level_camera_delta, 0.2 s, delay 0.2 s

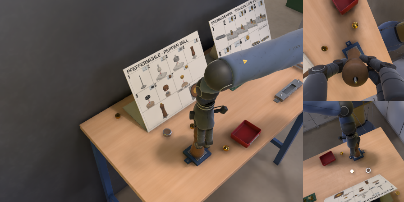R 172 921 667, 0 100 0, 14 0 -99, 30, tips 0 -27 176, 15 26 178, -15 26 178. Base. Camera 1034, -1 73 68, 100 1 0

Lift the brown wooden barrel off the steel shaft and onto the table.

R500467500500500500484t500521492i500482494m500483494 B500500500
